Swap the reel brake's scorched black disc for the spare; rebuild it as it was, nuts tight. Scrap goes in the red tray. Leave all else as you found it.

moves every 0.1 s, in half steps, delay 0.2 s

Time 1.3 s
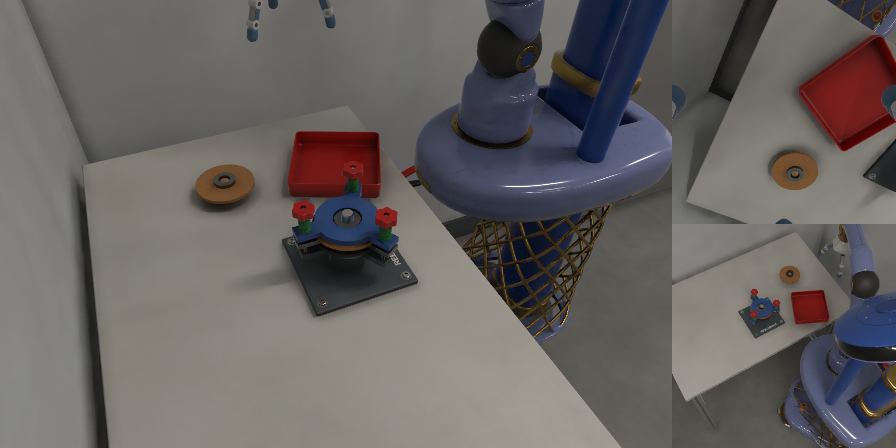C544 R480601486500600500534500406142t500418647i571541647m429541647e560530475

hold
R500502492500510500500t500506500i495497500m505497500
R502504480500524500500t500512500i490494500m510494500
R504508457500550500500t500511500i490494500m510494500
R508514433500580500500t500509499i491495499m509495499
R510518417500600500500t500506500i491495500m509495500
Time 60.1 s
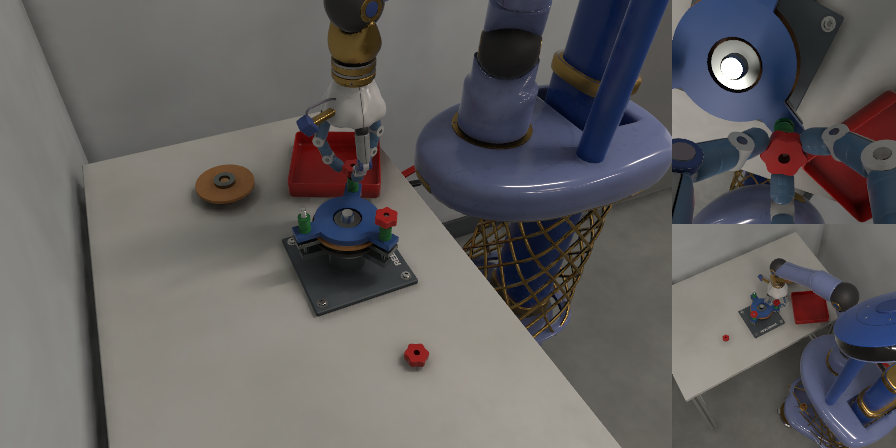C544 R508628413500600501463499593027t500479645i518511645m481510646e569532455

R500498500498384499500t500510496
R500498500498382499500
R500498500500382500500
R500498500500382500500
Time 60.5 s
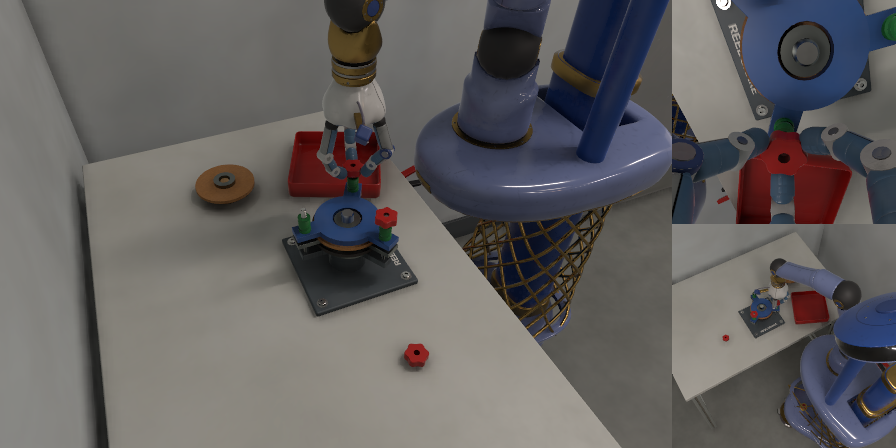C544 R508627412500600500405500530026t500479645i518510645m481510646e568531457

R500498500500382500500e500500500
R500498500500382500500
R500500500500382500500
R500498500500384500500m515495494
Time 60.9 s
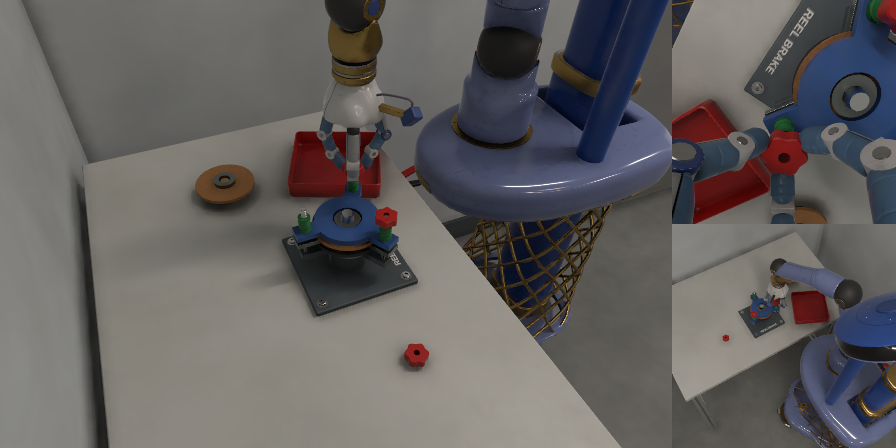C544 R509627412500600500417500444026t500479645i518510645m481510646e567531459

R500498500500384500500
R500498500500382500500
R500498500500382500500
R500498500500382500500
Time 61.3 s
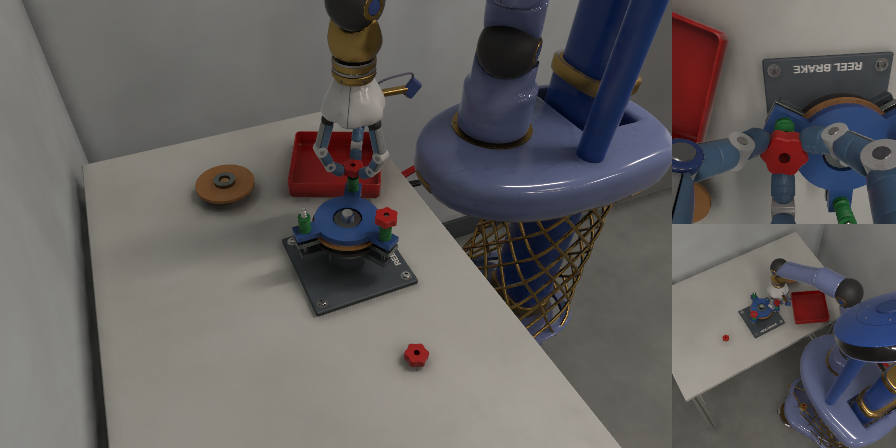C544 R509627413500600500491500400026t500479645i519510645m481510646e566531460

R500498500500382500500
R500498500500382500500
R500498500500382500500
R500498500500384500500
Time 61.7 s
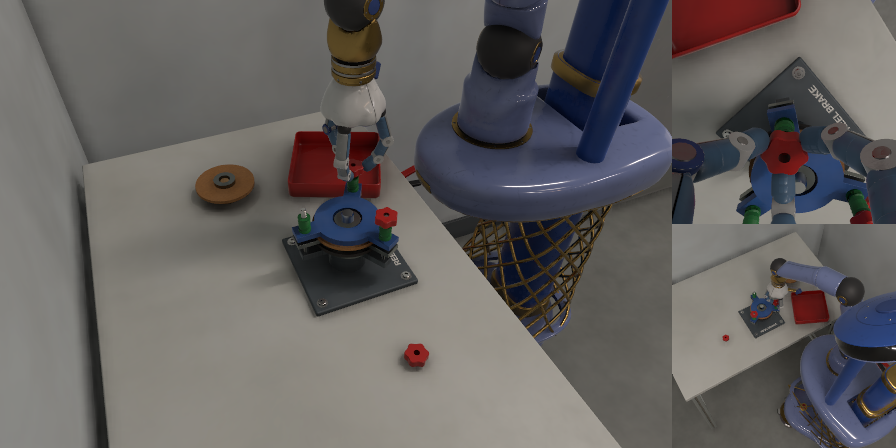C544 R509627413500600500572499431026t500480645i519510645m481510646e565531461

R500498500500384500500
R500498500500386500500
R500498500499402502500
R500498500499424502500
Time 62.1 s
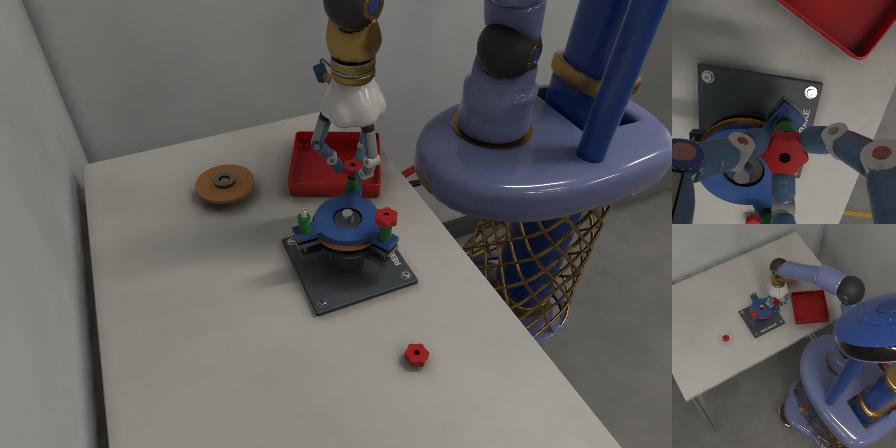C544 R508627413501600500599499512026t500480645i519510645m481510646e564531462

R500498500500456500500
hold
hold
Ri486491492m515495493
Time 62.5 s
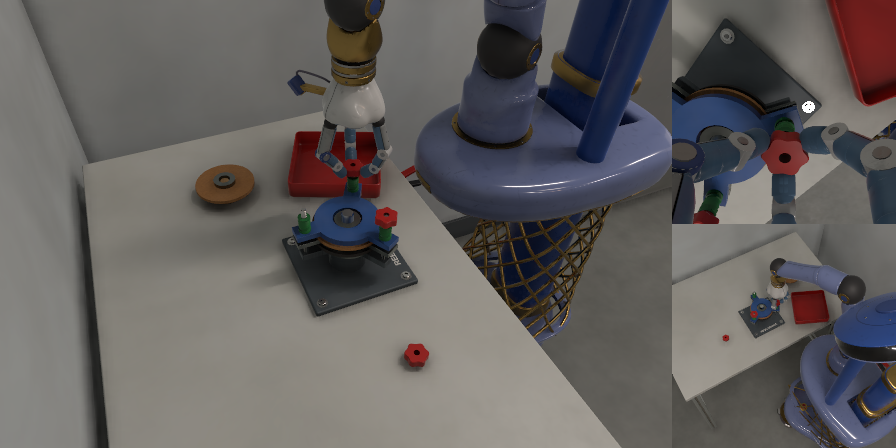C544 R508627413500600500583500556026t500480645i519510645m482510646e563531462

hold
hold
hold
hold
hold
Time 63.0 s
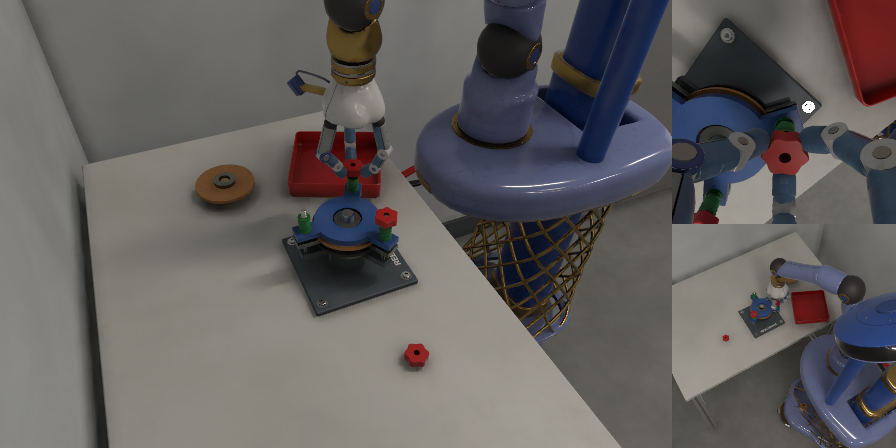C544 R508627413500600500583500555027t500480645i519510646m481511646e563531462

Rt500505498i492496497m508497497
Rt500500499i499500500m501500500
Rt500499500i501500500m499500500
R499498502500506500500t500498500i501500500m499501500
R499498502500534500500t500498500i502501499m499501499
R502500501500566500500t500497500m498501500
R502500501500594500500t500497500i503502500m497502500e509500492
R500500500500610500500i502501500
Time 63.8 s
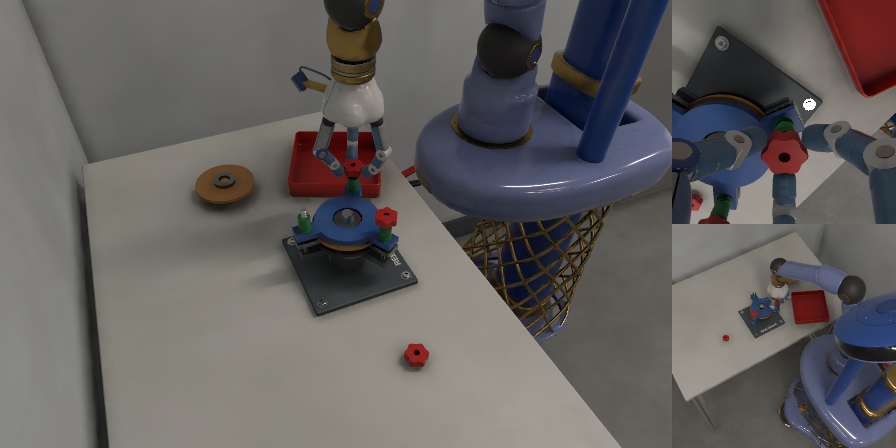C544 R508627413500600500592500539032t500477645i521511645m480512646e564531462

R500500500500616500500t500498501i502501501m497502500
R500500500500618500500t500498501i501501501
R500498500500618500500t500497501i501502501
R500500500500618500500
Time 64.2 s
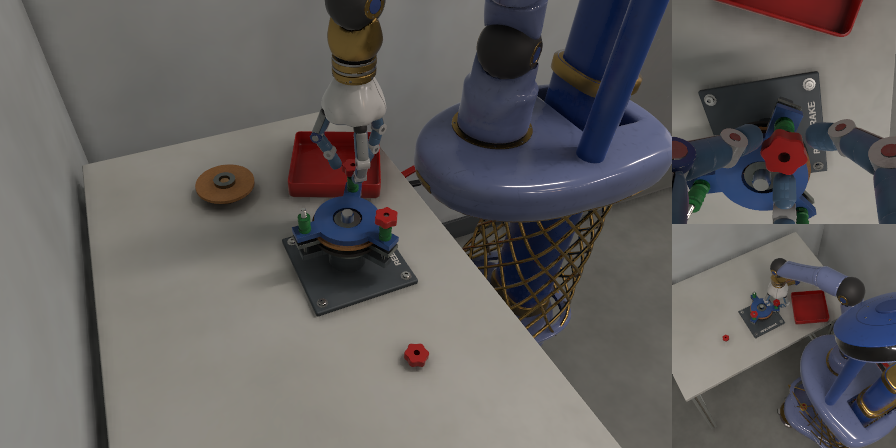C544 R509627413500600500591500459038t500474646i524513646m476514646e565531461

R498500499501616498500i501501500
R498500499501616498500
R500500500500618500500
R502500501500618500500
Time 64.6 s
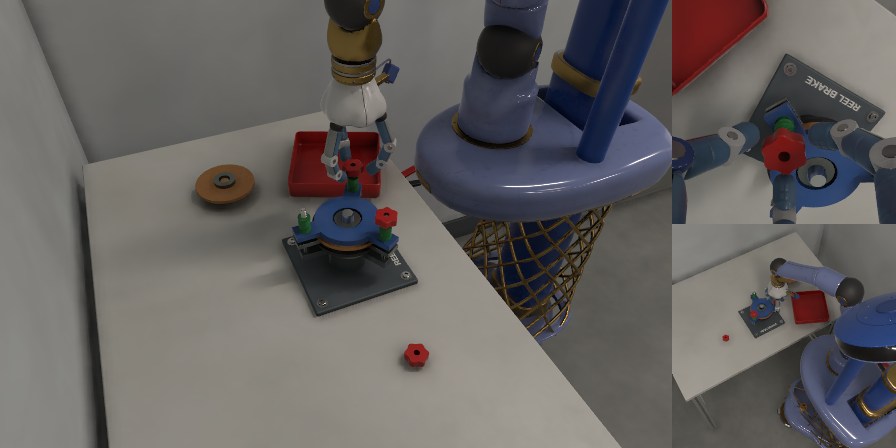C544 R508627412500600500525500403041t500471647i524514646m476515646e565531460

R502498501500618500500
R500498500500618500500
R499500502500618500500m499500500e509500490
R500500500500616500500
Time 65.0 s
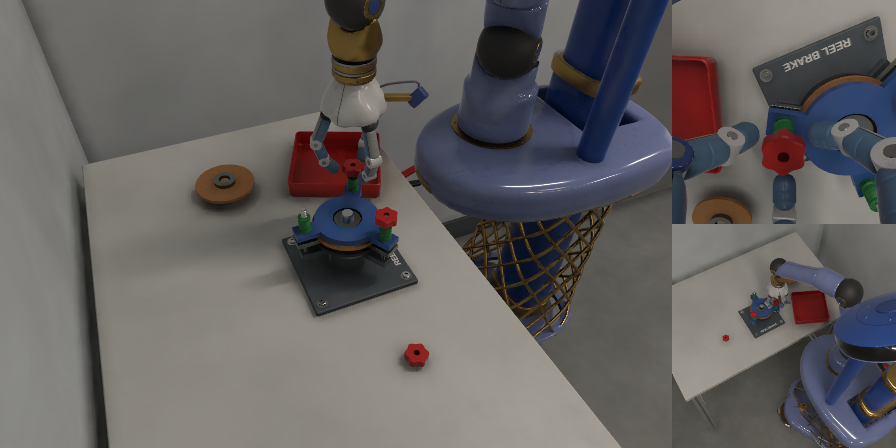C544 R509627412500600500440500420042t500471647i525514646m476515646e566531460

R501500498500616500500
R500500500500618500500
R500500500500618500500
R500500500500618500500
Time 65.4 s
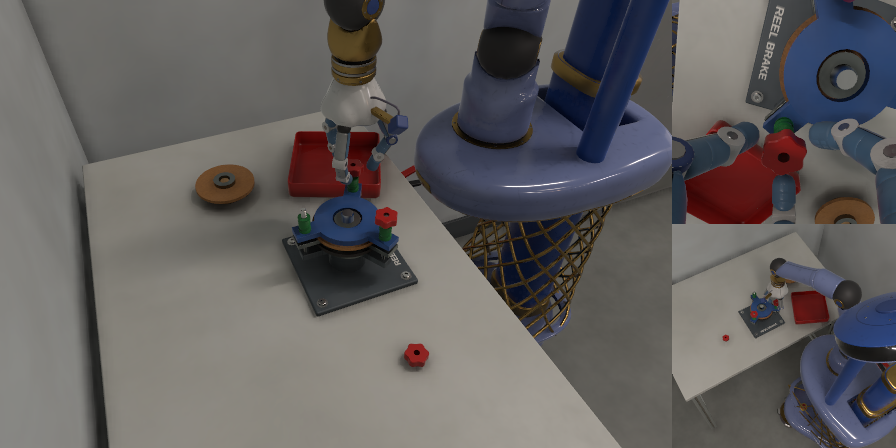C544 R508627412500600500400500496042t500471647i525514646m475515646e567531458

R500500500500616500500
R500500500500614500500t500503500i498499500m502499500
R499498502500602500500t500508500i493496500m507496500
R500498500500582500500t500504500i498499500m503498500
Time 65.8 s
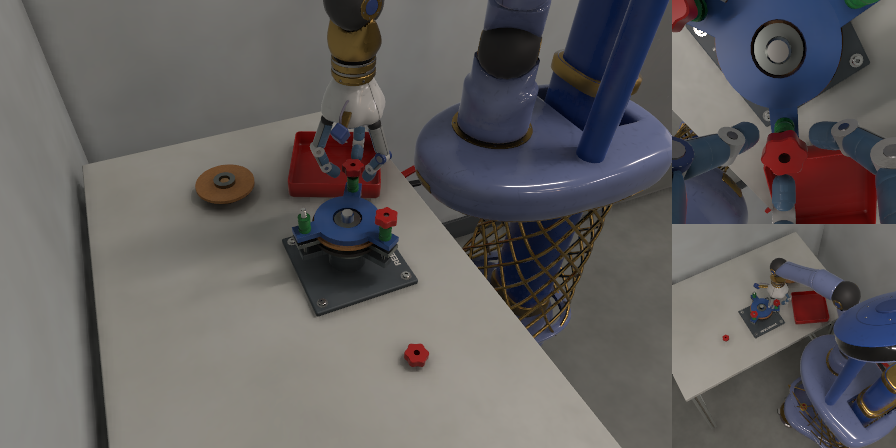C544 R508627412500600500434500575042t500471647i525514646m475515646e568532457

R500500500500548500500t500505498i494497498m506497498
R500500500t500502500i499499500m501499500
Rt500504501i497498501m503498501
R500500500499494502500t500502499i498499499m503499499
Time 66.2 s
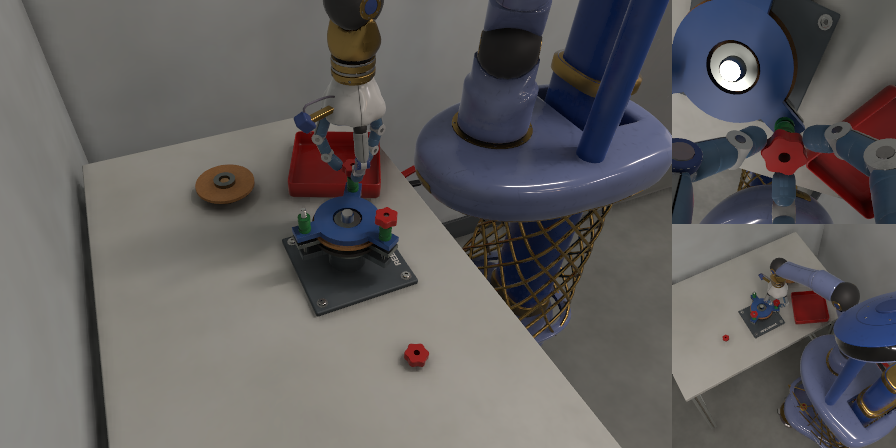C544 R508627413500600500479500598030t500478646i520512646m480512646e569532456

R500500500502466501500t500506497i491495496m509495496
R499500502502434501500t500511494i485492492m515492492
R499498502500406500500i485491492
R499498502498390499500i487492493
